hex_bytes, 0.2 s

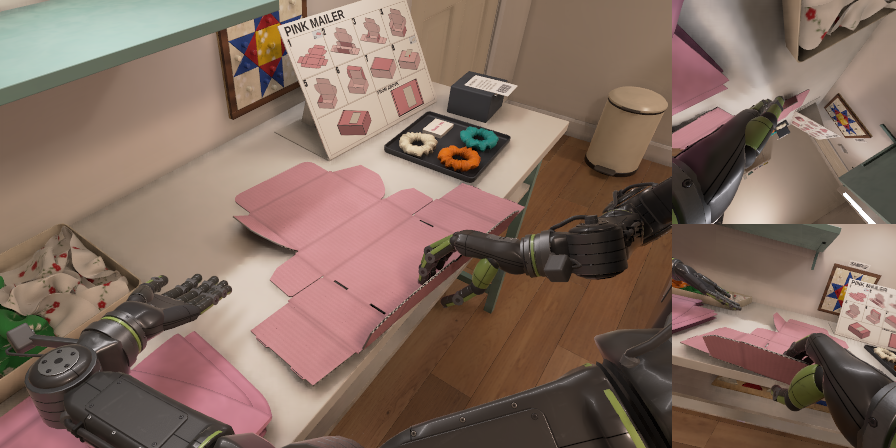R 156 546 505, -56 82 -10, -65 -36 67, 30, tips 15 24 124, 21 69 125, 4 70 125, -12 70 122, -27 72 109. L -211 445 491, 28 -48 83, -20 -87 -44, 29, tips 55 -104 74, 27 -143 97, 4 -153 102, -18 -145 97, -39 -121 88. Base. Camera 596, 0 64 77, 100 0 0

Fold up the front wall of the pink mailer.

800800800800800800BE07FE8377FF8007CE8008037BA8008017B78097FF7C2800800800800800800800B2C800800800800800800800800800800800800800800800800800800
